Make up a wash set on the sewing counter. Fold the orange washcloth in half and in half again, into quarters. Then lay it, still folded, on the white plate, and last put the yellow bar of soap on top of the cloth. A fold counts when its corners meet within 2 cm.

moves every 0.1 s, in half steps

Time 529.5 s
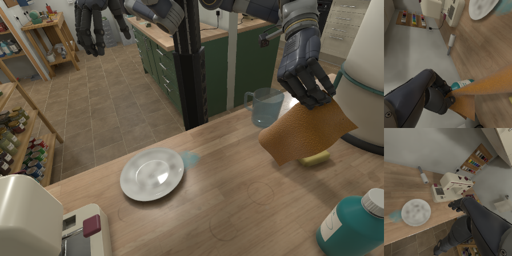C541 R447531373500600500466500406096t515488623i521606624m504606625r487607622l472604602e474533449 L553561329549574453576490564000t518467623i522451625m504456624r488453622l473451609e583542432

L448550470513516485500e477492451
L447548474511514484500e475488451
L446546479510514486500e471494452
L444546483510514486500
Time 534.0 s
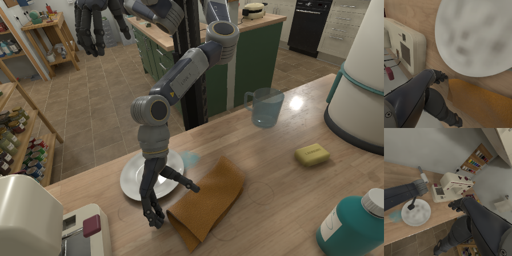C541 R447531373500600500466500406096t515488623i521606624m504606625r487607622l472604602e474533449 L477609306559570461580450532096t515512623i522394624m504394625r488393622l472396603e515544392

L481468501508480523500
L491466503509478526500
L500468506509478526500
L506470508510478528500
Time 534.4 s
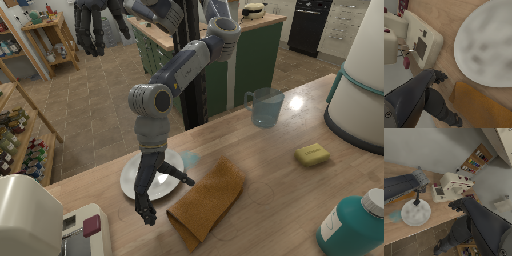C541 R447531373500600500466500406096t515488623i521606624m504606625r487607622l472604602e474533449 L475603307550583475583463542096t515512623i522395624m504394625r488393622l472396603e516541391

L512472508510478528500e528490498
L514474508509478526500
L517478512509478526500
L525482516508476528500
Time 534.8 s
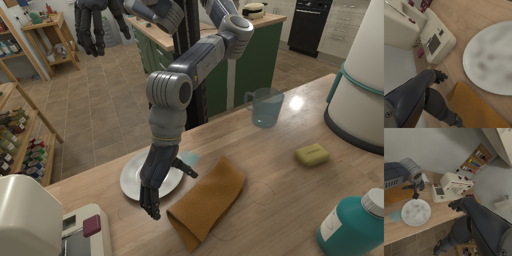C541 R447531373500600500466500406096t515488623i521606624m504606625r487607622l472604602e474533449 L478598309534593489581477554096t515512623i522395624m504394625r488393622l472396603e524540391

L537488517506476529500
L547494523504478528500
L555500525504478528500
L557502526502478528500
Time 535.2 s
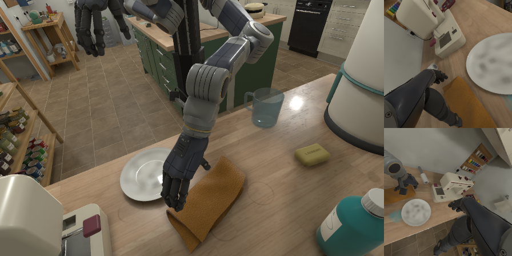C541 R447531373500600500466500406096t515488623i521606624m504606625r487607622l472604602e474533449 L488598313514599497574492567096t515512623i522395624m504394625r488393622l472396603e539547397

L557510526503478526500
L551518524503480524500e550536542
L534530519501486517500
L517534512502492509500
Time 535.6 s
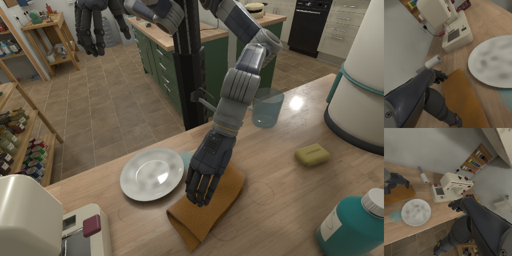C541 R447531373500600500466500406096t515488623i521606624m504606625r487607622l472604602e474533449 L497603317499600499565502576096t515512623i522395624m504394625r488393622l472396603e550556406

L507522506
L501506502500500500500
hold
hold
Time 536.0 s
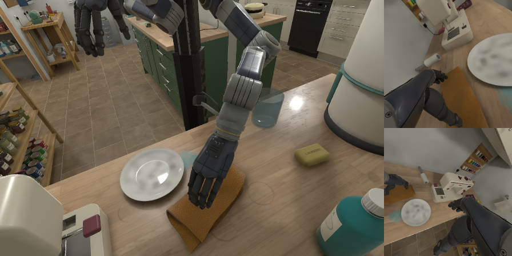C541 R447531373500600500466500406096t515488623i521606624m504606625r487607622l472604602e474533449 L498605317498600499565502576096t515512623i522395624m504394625r488393622l472396603e550557407

hold
hold
hold
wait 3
L499496504
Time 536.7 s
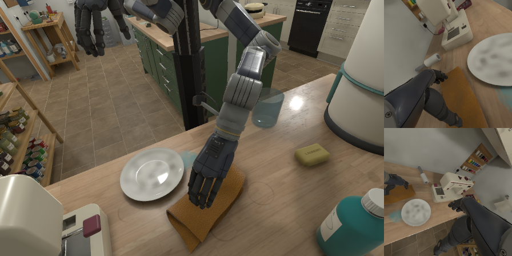C541 R447531373500600500466500406096t515488623i521606624m504606625r487607622l472604602e474533449 L498605317499600499565502576096t515512623i522395624m504394625r488393622l472396603e550557407

hold
hold
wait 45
L494502505500502500500
L484514512500508500500
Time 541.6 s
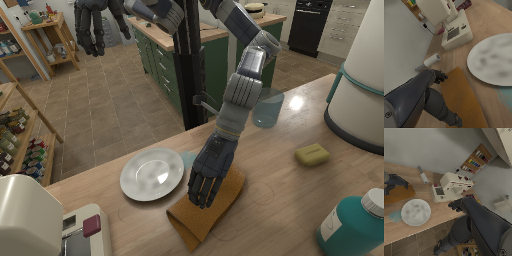C541 R447531373500600500466500406096t515488623i521606624m504606625r487607622l472604602e474533449 L498605318499600499565502576096t515512623i522395624m504394625r488393622l472396603e550557407

L473522519498512499500
L476524518498512499500
L484520512500508500500
L491518508500504500500
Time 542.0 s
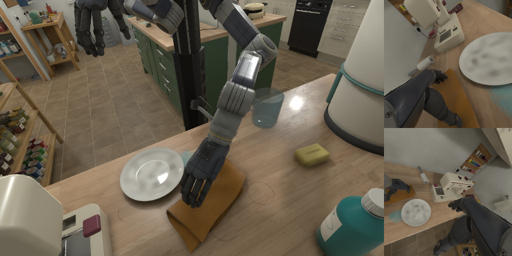C541 R447531373500600500466500406096t515488623i521606624m504606625r487607622l472604602e474533449 L493611320499600499571502571096t515512623i522395624m504394625r488393622l472396603e548560407

L494518505
L499514504
L499508504
hold
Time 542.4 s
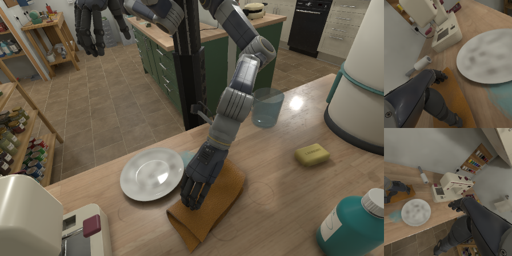C541 R447531373500600500466500406096t515488623i521606624m504606625r487607622l472604602e474533449 L493614321499600499571502570096t515512623i522395624m504394625r488393622l472396603e547562408

L499500502
L499500502
L499502504
L499504504
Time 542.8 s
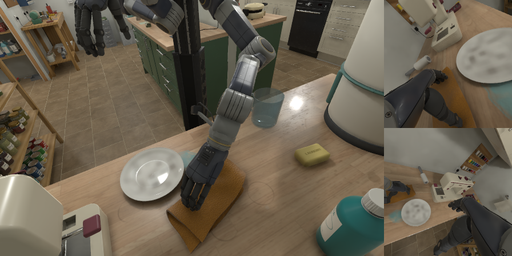C541 R447531373500600500466500406096t515488623i521606624m504606625r487607622l472604602e474533449 L493615321499600499571502570096t515512623i522395624m504394625r488393622l472396603e547562408

L499506502
L499504502
L499504504
hold
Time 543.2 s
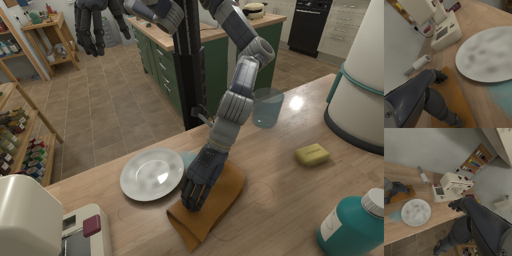C541 R447531373500600500466500406096t515488623i521606624m504606625r487607622l472604602e474533449 L493616321499600499571502570096t515512623i522395624m504394625r488393622l472396603e547562408

hold
hold
hold
L499504502
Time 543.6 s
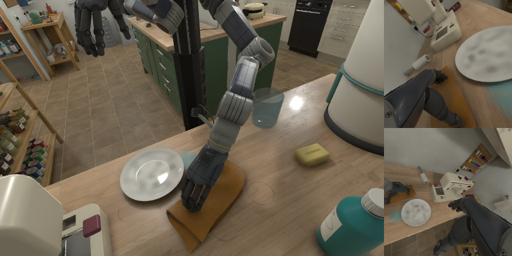C541 R447531373500600500466500406096t515488623i521606624m504606625r487607622l472604602e474533449 L493616321499600499571502570096t515512623i522395624m504394625r488393622l472396603e547562408

L499506502
L497504503
hold
L499504504
hold
L499504504
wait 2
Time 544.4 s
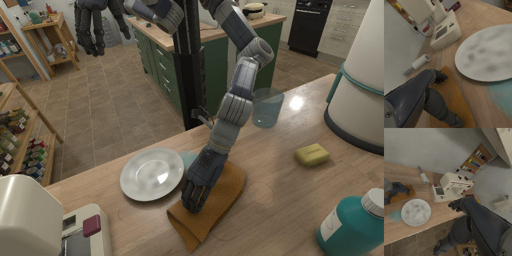C541 R447531373500600500466500406096t515488623i521606624m504606625r487607622l472604602e474533449 L493617321499600498571502570096t515512623i522395624m504394625r488393622l472396603e546563408

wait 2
L499506504
Lt500499499
Lt500498500
Lt501496500
Lt501495502
Lt501494502m499500501
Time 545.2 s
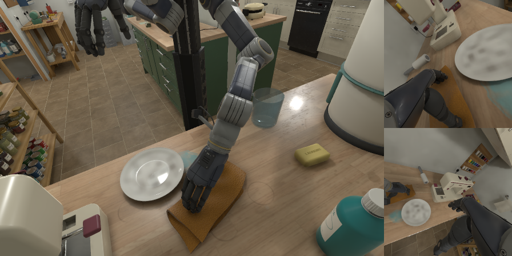C541 R447531373500600500466500406096t515488623i521606624m504606625r487607622l472604602e474533449 L493617321498600498571502570096t515512622i522395624m504393625r488393622l472396603e546563408

L497506503
Lt500496501
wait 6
Lt501497500m500500499
hold
hold
Lt501498501
Lm500499501
hold
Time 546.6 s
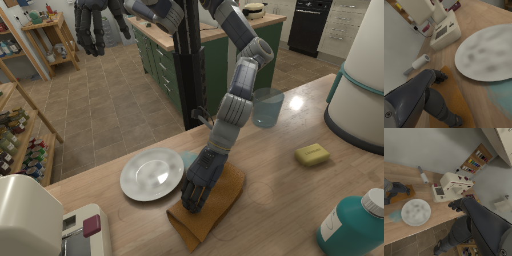C541 R447531373500600500466500406096t515488623i521606624m504606625r487607622l472604602e474533449 L493618320499600498571502570096t515510623i522395624m504394625r488393622l472396603e546563408

Lt500495502i499503501m500503501r500501500l500501501
Lt500488502i499511502m500505500r500505500l500504502
Lt500490502
Lt500491501m500506500r500504500l500502501
